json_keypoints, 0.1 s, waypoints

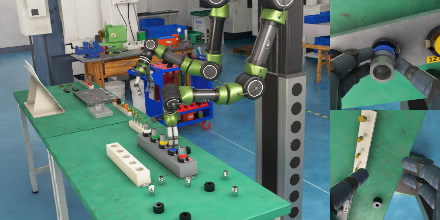R 423 -437 204, 0 0 -100, -93 -36 0, 42, tips 0 -30 145, 12 29 147, -12 29 147. L 526 96 102, 0 3 -100, -30 -95 -3, 25, tips 0 21 145, 12 -21 147, -12 -22 147. Base. Camera 1254 1669 781, -39 -87 -29, -90 43 -6
{"right": {"points": [423.5, -437.4, 323.8, 452.5, -426.3, 203.8, 394.5, -448.7, 203.8], "thumb": [0.0, -30.2, 145.5], "index": [11.5, 28.9, 146.6], "middle": [-11.5, 29.3, 147.0]}, "left": {"points": [525.5, 92.7, 222.1, 519.2, 74.5, 101.5, 532.9, 117.8, 102.8], "thumb": [0.0, 20.8, 145.2], "index": [11.5, -21.5, 146.7], "middle": [-11.5, -21.9, 146.8]}, "base": [0.0, 0.0, 0.000]}

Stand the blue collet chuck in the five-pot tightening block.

{"right": {"points": [424.3, -437.4, 323.8, 453.4, -425.9, 203.8, 395.1, -448.8, 203.8], "thumb": [0.0, -30.2, 145.4], "index": [11.5, 29.5, 146.6], "middle": [-11.5, 29.4, 146.9]}, "left": {"points": [525.4, 93.5, 238.6, 517.7, 72.1, 118.0, 533.1, 120.6, 119.2], "thumb": [0.0, 24.3, 145.2], "index": [11.5, -25.0, 146.7], "middle": [-11.5, -25.4, 146.8]}, "base": [0.0, -0.3, 0.000]}
